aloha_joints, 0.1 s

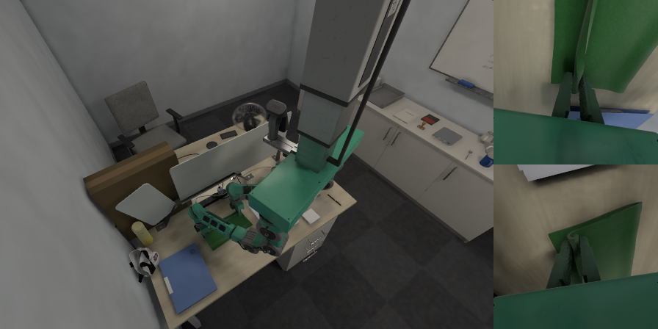R joints -37 -1 43 45 48 -115 -1, 357 82 761, -20 5 -98, -95 23 21, 16. L joints 11 -6 34 63 40 -127 111, 413 334 760, -20 5 -98, -95 22 20, 15. Torso joints 332. Base. Camera -231 664 2219, 44 -49 -75, -76 -65 -1
[0.187, -0.104, 0.587, 1.106, 0.706, -2.220, 1.935, 0.14, -0.645, -0.017, 0.748, 0.780, 0.833, -2.011, -0.021, 0.16, 0.332, 0.000, 0.000, 0.000]

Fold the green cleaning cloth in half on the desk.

[0.185, -0.093, 0.587, 1.098, 0.707, -2.222, 1.938, 0.27, -0.638, -0.009, 0.747, 0.775, 0.833, -2.013, -0.026, 0.27, 0.332, 0.000, 0.000, 0.000]
